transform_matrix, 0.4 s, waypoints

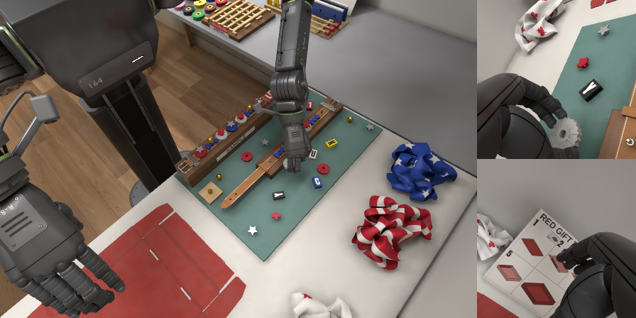R 572 -221 401, 0 0 -100, 100 0 0, 81, tips 13 -10 103, 18 89 104, 3 89 105, -11 90 102, -24 88 86. L 517 201 73, 0 1 -100, -84 54 0, 29, tips 13 -18 104, 20 -60 105, 5 -60 105, -8 -34 50, -18 -33 45. Base. Camera 772 -135 723, -46 31 -83, 67 74 -9
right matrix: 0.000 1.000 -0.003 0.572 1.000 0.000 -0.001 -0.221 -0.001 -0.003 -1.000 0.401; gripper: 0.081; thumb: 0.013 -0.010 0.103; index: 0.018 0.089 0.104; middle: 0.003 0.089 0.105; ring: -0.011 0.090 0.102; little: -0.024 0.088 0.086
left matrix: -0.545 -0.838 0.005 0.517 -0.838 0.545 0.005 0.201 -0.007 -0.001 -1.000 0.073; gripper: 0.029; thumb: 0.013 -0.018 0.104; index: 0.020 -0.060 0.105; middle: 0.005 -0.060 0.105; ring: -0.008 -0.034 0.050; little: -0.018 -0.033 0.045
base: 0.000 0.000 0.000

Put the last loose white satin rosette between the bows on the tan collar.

right matrix: 0.000 1.000 -0.003 0.571 1.000 0.000 -0.002 -0.220 -0.002 -0.003 -1.000 0.401
left matrix: -0.329 -0.944 -0.003 0.465 -0.944 0.329 0.006 0.258 -0.005 0.005 -1.000 0.076; gripper: 0.014; thumb: 0.014 -0.030 0.102; index: 0.019 -0.053 0.104; middle: 0.005 -0.055 0.104; ring: -0.008 -0.035 0.048; little: -0.018 -0.035 0.043
